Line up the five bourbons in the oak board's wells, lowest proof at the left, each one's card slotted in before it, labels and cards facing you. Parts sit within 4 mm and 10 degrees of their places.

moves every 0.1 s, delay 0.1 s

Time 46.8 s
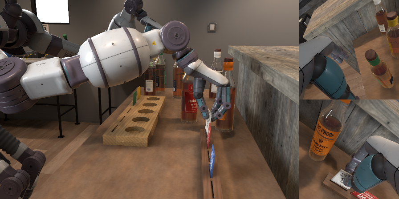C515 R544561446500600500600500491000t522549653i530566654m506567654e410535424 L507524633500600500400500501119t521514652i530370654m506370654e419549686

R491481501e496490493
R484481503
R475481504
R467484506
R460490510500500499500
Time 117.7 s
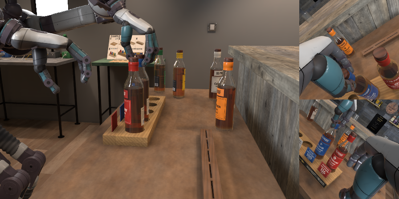C515 R445534432533594508591466523060t521518653i530598655m506598655e292493398 L491525474502600502401501514017t521460653i530423654m506422654e448478592

L500499500
hold
hold
L500500500t502483495i500512496m500506498
Lt500499500i500501500m500501500
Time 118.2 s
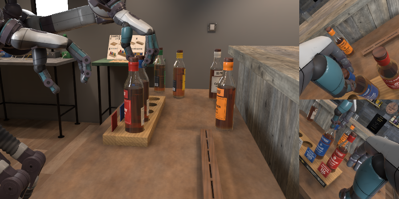C515 R444534432533594508591466523060t521518653i530598655m506598655e292493398 L491526474502600502401501514017t521460653i530423654m506422654e448479592

Lt500501500i500499500m500499500
hold
Lt500500499i500499500m500499500
Li500499500m500499500
Lt500504500i500495500m500495500
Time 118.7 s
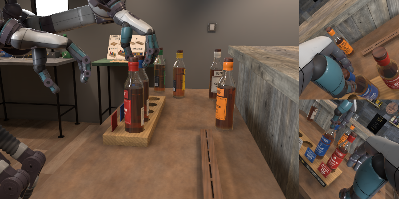C515 R444534432533594508591466523060t521518653i530598655m506598655e292493398 L491526474502600502401501514021t521463653i530421655m506421654e448479592

Lt500509500i499491500m500490500
Lt500514500i499488499m500488500
Lt500513500i500489500m500488500
Lt500511500i500490500m500489500
Lt500507500i500492500
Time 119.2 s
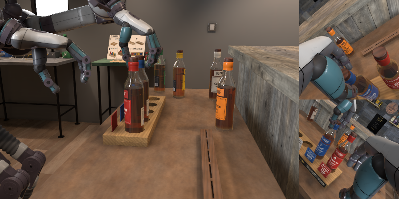C515 R444534432533594508591466523060t521518653i530598655m506598655e292493398 L491526474502600502401501514049t521477653i530408654m506407654e448479592

Li500495500
Li500498500m500499500
hold
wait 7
L501498499
L501495500
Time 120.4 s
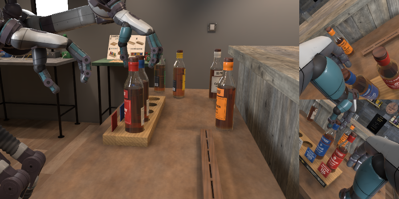C515 R444534432533594508591466523060t521518653i530598655m506598655e292493398 L491526474502600502401501514060t521482653i530402655m506401654e448479592

L500490500e498492500
L500486500
L500481500
L500477500
L501472500e495484498
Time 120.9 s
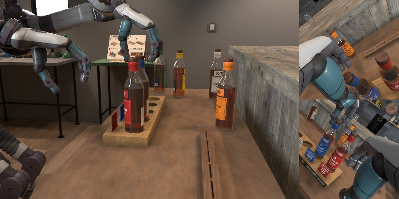C515 R444534432533594508591466523060t521518653i530598655m506598655e292494398 L491520474502600502401501514060t521482653i530402655m506401654e447475591

L503470502e493475500
L510475512e493472510
L518482523
L525492530499501500500
L529496533
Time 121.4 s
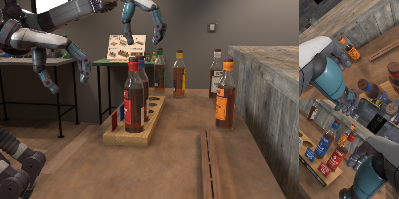C515 R444534432533594508591466523060t521518653i530598655m506598655e292494398 L495507478502600502401501514060t521482653i530402655m506401654e444465594

L529501534500501500500
L528501534500502501500
L528501533
L529501534500501500500
L530501534500501500500
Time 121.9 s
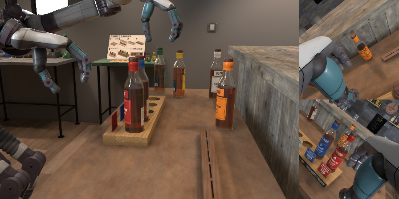C515 R444534432533594508591466523060t521518653i530598655m506598655e292494398 L510506496501600501401501517060t521482653i530402655m506401654e448469609

L530501534500501500500
L529501533500501500500
L528500533500501500500e500504521
L528500532499501500500
L529500533499501500500
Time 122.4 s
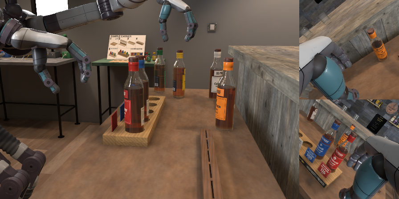C515 R444534432533594508591466523060t521518653i530598655m506598655e292494398 L526506514501600501402501519060t521482653i530402655m506401654e449473621

L530502532500502500500
L531501533e500504512
L530500532500501500500
L529499533500501500500
L528500533500501499500
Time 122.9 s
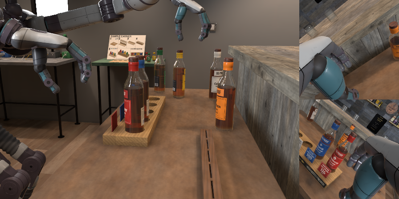C515 R445534432533594508591466523060t521518653i530598655m506598655e292493398 L542506531500600501402500521060t521482653i530402655m506401654e449476628

L529500534499501499500e500503509
L529501534499501500500
L529500534500502500500
L529500532
L530499532500501499500
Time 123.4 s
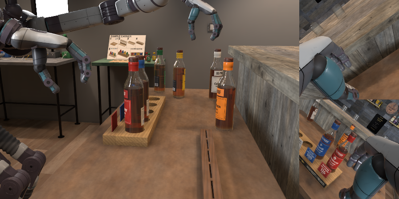C515 R444534432533594508591466523060t521518653i530598655m506598655e292494398 L558507549500600500403500524060t521482653i530402655m506401654e449479631

L529499531500501499500
L527500530
L524502527500501500500e501499487
L522505525
L517509519500501499500
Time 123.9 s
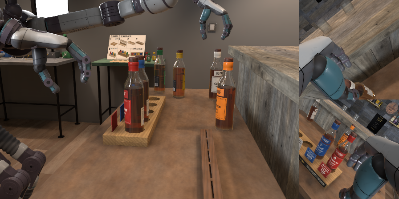C515 R444534432533594508591466523060t521518653i530598655m506598655e292493398 L573507565499600500403499526060t521482653i530402655m506401654e450480625

L512517514
L507516507
L502515502
L500511500
L500507500
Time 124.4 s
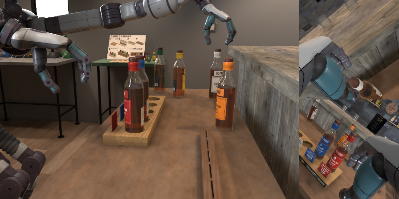C515 R444534432533594508591466523060t521518653i530598655m506598655e292493398 L578514571500600500404500527060t521482653i530402655m506401654e451484623

L500503500
hold
hold
L500502500
L500505500t500499500i500501500m500501500
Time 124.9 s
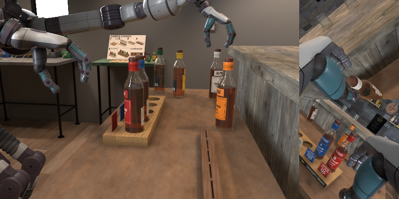C515 R444534432533594508591466523060t521518653i530598655m506598655e292493398 L578516571500600500404500527060t521482653i530402655m506401654e451485624

L500509499
L500513499t500498500i500502500m500502500
L500518500t501497500m500501500
L499520501t501491499i500506499m500503499
L499517500t500498500i500503500m500503500
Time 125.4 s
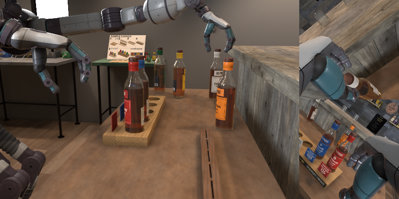C515 R444534432533594508591466523060t521518653i530598655m506598655e292493398 L578522571500600500404500527056t521480653i530404655m506403654e452488626

L500513501t500497500i500504500m500505500e500503505
L500509500
L500505500t500492499i500505499m500501499
L500503499t500501500i500501500m500501500
Lt500497500i500503500m500502500
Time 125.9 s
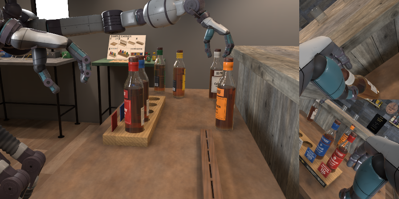C515 R444534432533594508591466523060t521518653i530598655m506598655e292493398 L578528571500600500404500527044t522473652i530410654m506408654e452491629

Lt501489498i500508499m500506499
Lt500499500i500501500m500501500
Lt500499501i500502501m500503501
Lt499501501i500502501m500503501
hold
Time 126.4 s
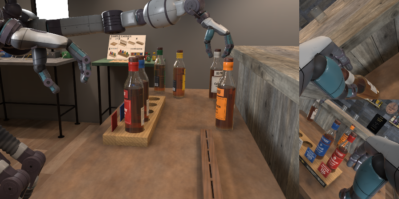C515 R444534432533594508591466523060t521518653i530598655m506598655e292493398 L578528571500600500404500527038t522471653i529413655m506411654e452491629

Lt500496500i500506500m500505500
Lt500497500i500505500m500505500
Lt500497500i500505500m500505500
Lt500497500i500506500m500505500
Lt500497500i500505500m500505500
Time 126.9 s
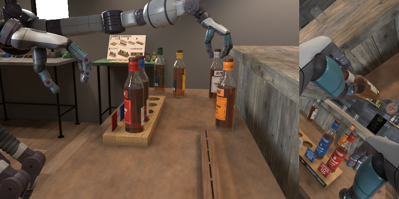C515 R444534432533594508591466523060t521518653i530598655m506598655e292493398 L578528571500600500404500527026t522466653i529421655m506419654e452491629

Lt500497500i500501500m500505500
Lt500501500m500505500
Lt500492498i500507498m500502499
Lt502480494i500516495m500506497
Lt502478494
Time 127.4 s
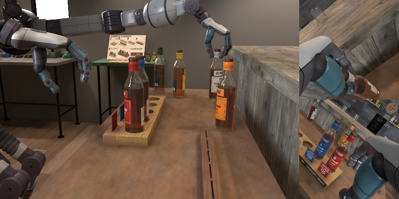C515 R444534432533594508591466523060t521518653i530598655m506598655e292493398 L578528571500600500404500527019t522463653i530426654m505423655e452491629

Lt502479494i500514495m501507497
Lt502478493i499514495
Lt502478493i499516495m501509497
hold
hold
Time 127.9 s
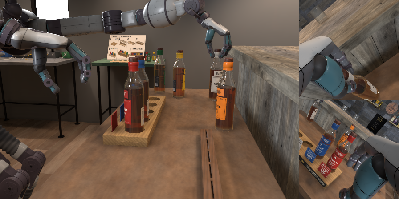C515 R444534432533594508591466523060t521518653i530598655m506598655e292493398 L578528571500600500404500527017t522462653i530427654m506423654e452491629

L500498500
L500497501
L499493500
L499488500t502474491i499517493m500510495
L499483499t503470489i499519492m501511495
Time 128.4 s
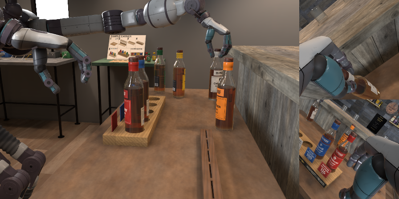C515 R445534432533594508591466523060t521518653i530598655m506598655e292493398 L578527571500600500404500527017t522462653i530427655m506423655e452491629

L498481498500501500500t504467487i499521491m501512494
L495479495500504500500
L492481493501506500500
L489487491501508500500t504468488
L487494490500510500500
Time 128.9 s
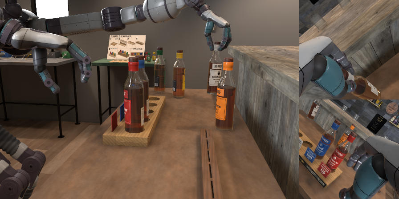C515 R445534432533594508591466523060t521518653i530598655m506598655e292493398 L575519568500600500406500535016t522461652i530428654m506423655e451487628

L485496488500511500500
L483495486500512500500
L482494484500514500500
L481494483499515501500
L479495481499516501500e499501504
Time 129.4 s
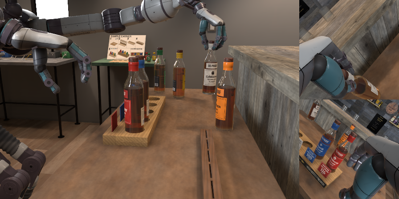C515 R445534432533594508591466523060t521518653i530598655m506598655e292493398 L568518562501600501416500554015t522461653i530428654m506423655e451489632

L477495480500516501500
L477496480500517500500
L478496479500517501500
L479495481500517501500
L479494481500517501500
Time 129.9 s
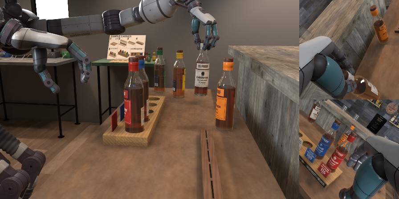C515 R445534432533594508591466523060t521518653i530598655m506598655e292493398 L556517551500600501436500577015t522461653i530428654m506423655e451491634

L478495480499517501500
L478495479500517501500
L478495480500517500500e502500490
L478495480500517500500
L478495480500517501500
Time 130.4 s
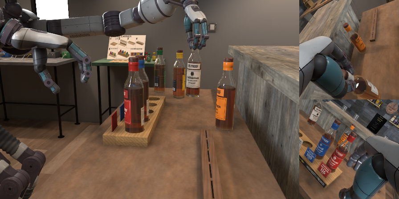C515 R445534432533594508591466523060t521518653i530598655m506598655e292493398 L545516541501600500463500593015t522461652i530428654m506423655e452493630

L478494479500517501500
L478494480500517501500
L477494481500517501500e500498486
L477495482500517501500
L478496483500517500500
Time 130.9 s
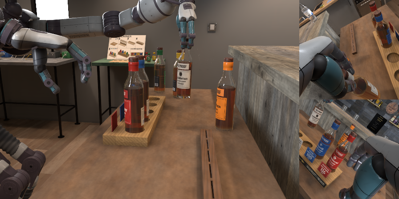C515 R445534432533594508591466523060t521518653i530598655m506598655e292493398 L533514530500600500493500600015t522461652i530428654m506423655e452494624

L478497482500517500500
L478498482500517501500t505469488m501514494
L478497482500517501500
L477497481501516500500e500496482
L476497482501516500500
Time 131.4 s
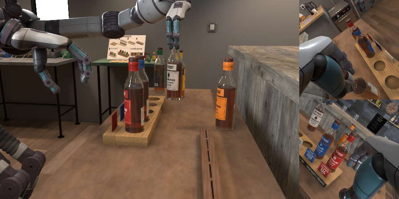C515 R445534432533594508591466523060t521518653i530598655m506598655e292493398 L522514521500600500525500597015t522461653i530428654m506423655e453495615

L476497482500517500500
L477496483500517501500
L477497482501517501500
L478497482500516500500e498490481
L479497483500515500500e497484485
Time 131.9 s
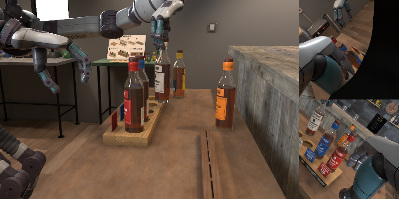C515 R445534432533594508591466523060t521518653i530598655m506598655e292494398 L509514512500600500553500585015t523461653i530428654m506423655e452495605

L481496485500514500500e497484483
L483497486500513501500e496487482
L485497488500512500500e497486485
L486498489501510500500e497488489
L487497491501509500500e497489490
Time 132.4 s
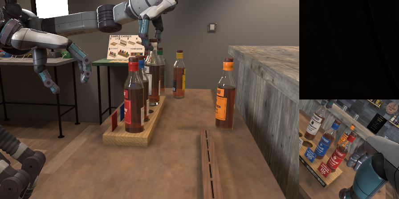C515 R445534432533594508591466523060t521518653i530598655m506598655e292493398 L500514504500600500572500569015t523461653i530428654m506423655e450488598

Re500500500 L488498492500508500500e497492491
L490500492500507500500
L492505494500506500500e498497493
L496506496500504500500e498496497
L498506499e499495501
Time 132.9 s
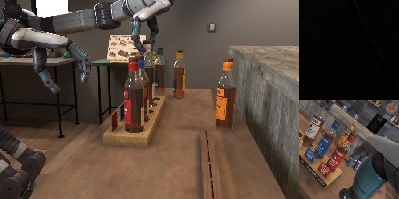C515 R445534432533594508591466523060t521518653i530598655m506598655e292493398 L495515500500600500581500559015t523461653i530428654m506423655e449485593

Re500501500 L499505501
L499501502
hold
hold
hold
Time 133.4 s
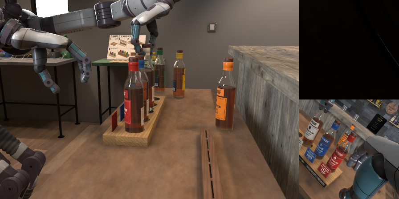C515 R444534432533594508591466523060t521518653i530598655m506598655e292493398 L495518500500600500581500558015t523461653i530428654m506423655e449484594

hold
hold
hold
L499497500
L499497500
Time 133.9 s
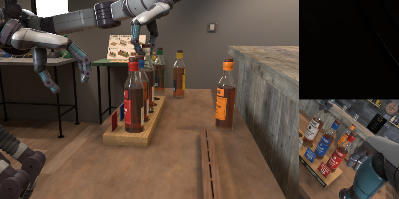C515 R445534432533594508591466523060t521518653i530598655m506598655e292493398 L495518500500600500581500558015t523461653i530428654m506423655e449484594

hold
hold
hold
L499498500499500500500
L498499500
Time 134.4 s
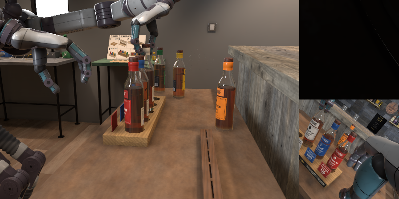C515 R445534432533594508591466523060t521518653i530598655m506598655e292493398 L495518500500600500581500558015t523461653i530428654m506423655e449484594

L498500500499500500500
L498499500499500500500
L498499500499500500500
L498499500499500500500e500497503
L498498500499500500500
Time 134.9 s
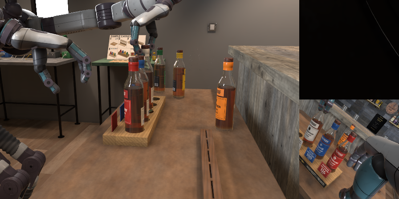C515 R445534432533594508591466523060t521518653i530598655m506598655e292493398 L494519500500600499581501559015t523461653i530428654m506423655e450485596

L499497500
hold
hold
hold
L500497500
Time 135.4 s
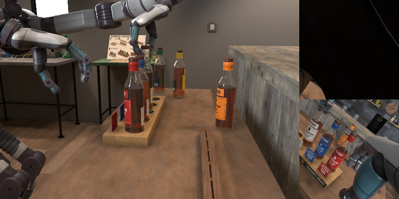C515 R445534432533594508591466523060t521518653i530598655m506598655e292493398 L494519500500600498581502558015t523461653i530428654m506423655e450484596

hold
L500498500
hold
L500499499
hold
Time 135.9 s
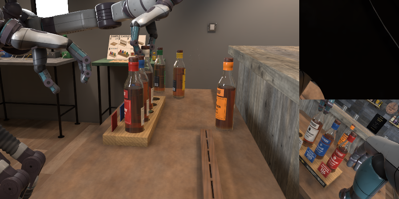C515 R445534432533594508591466523060t521518653i530598655m506598655e292493398 L494520500500600498581502559015t523461653i530428654m506423655e450484596

L500499500t503469488i499519492m500514493
L500499500
L499500500
L499500500
L499501500
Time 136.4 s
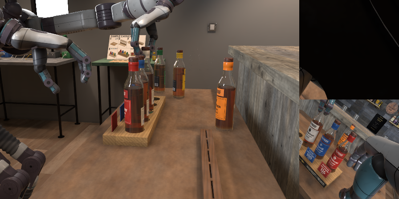C515 R445534432533594508591466523060t521518653i530598655m506598655e292493398 L494521499500600498581501558014t523461652i531429654m505424654e450485595

L499500500
hold
hold
L499498501
L499499501
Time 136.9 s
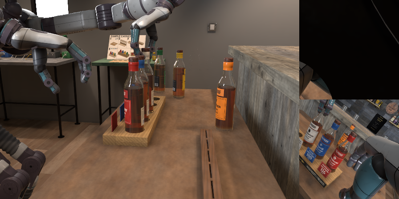C515 R445534432533594508591466523060t521518653i530598655m506598655e292493398 L494522499500600498581501558014t523461652i531429654m505424654e450486596

L500501501
L500502500
L500502500
L499501500
L499500501
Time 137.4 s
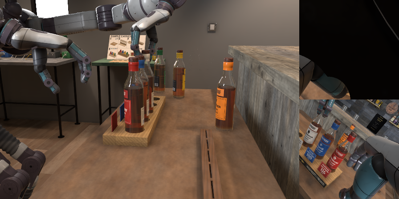C515 R445534432533594508591466523060t521518653i530598655m506598655e292493398 L495524499500600498581501558014t523461652i531429654m505424654e450487596

L499499501
hold
hold
L499500500t501484495i499509497m501507497
Lt500501500i500501500m500501500
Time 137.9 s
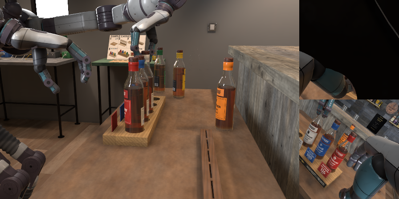C515 R445534432533594508591466523060t521518653i530598655m506598655e292493398 L494524500500600498581501559014t523461652i531429654m505424654e450487597

L500500500i500499500m500499500
hold
Lt500499500i500499500m500499500
Lt500500499i500499500m500499500
Lt500504500i500495500m500495500
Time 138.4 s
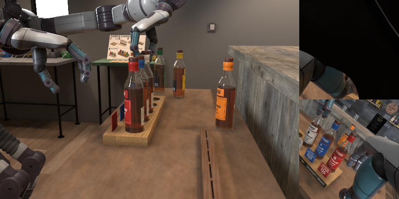C515 R444534432533594508591466523060t521518653i530598655m506598655e292493398 L494524500500600498581501559019t523464653i531427655m505422655e450487597

Lt499508500i499486500m501490500
Lt499513500i499483499m501489499
Lt499512500i499485500m501489500
Lt499511500i500489500m500490500
Lt500505500
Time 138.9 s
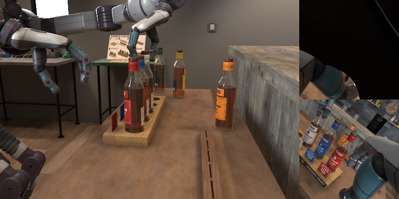C515 R444534432533594508591466523060t521518653i530598655m506598655e292493398 L494524500500600498581501558048t522477653i530409654m506409654e450487597

hold
Lm500499500
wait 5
L501501500
hold
hold
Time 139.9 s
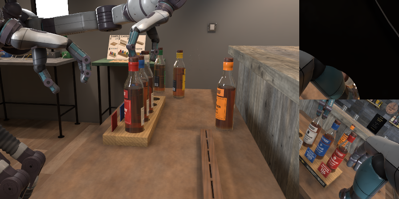C515 R444534432533594508591466523060t521518653i530598655m506598655e292493398 L494524500500600498581501559056t522481653i530404654m506403655e450488597

hold
L500497500
L500493500
L500489500
L500486500
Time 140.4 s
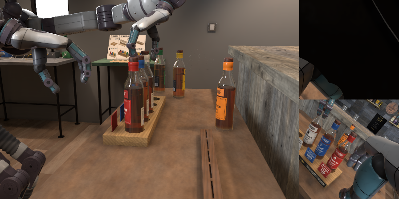C515 R444534432533594508591466523060t521518653i530598655m506598655e292493398 L495523500500600498581501558056t522481653i530404654m506403655e450487596

Re500501500 L500481499e497487496
L499477499
L500472500
L501471504500499500500
L503475517500497500500e499486515
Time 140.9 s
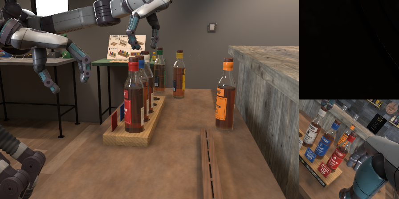C515 R444534432533594508591466523060t521518653i530598655m506598655e292493398 L495509500500600498581502559056t522481653i530404654m506403655e448479593

L505483532500495500500
L506492542500493500500
L507497546500493500500e504500550
Re500497500 L507501547500493501500
L506501546500492501500i500499500
